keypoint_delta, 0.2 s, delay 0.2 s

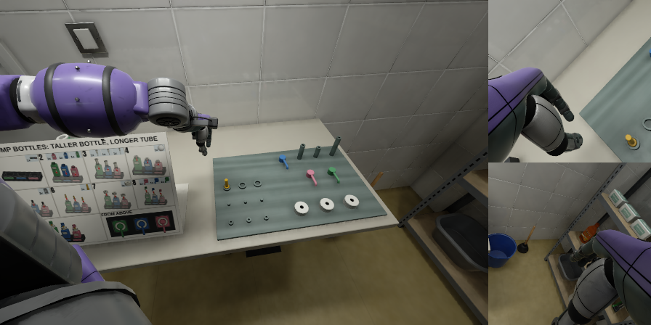R 542 150 -27, 0 100 0, 60 0 80, 96, tips 15 -12 123, 21 106 124, 4 106 125, -13 107 122. L -110 369 422, 0 100 0, -14 0 -99, 10, tips 15 -29 124, 15 -65 125, 6 -44 75, -10 -41 66. Base. Head 37 46. Camera 559, 0 72 70, 100 0 0

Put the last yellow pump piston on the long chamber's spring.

R500500500 L544571491499501504503501494t500500500i500500500m500500500r500500500 B500500500
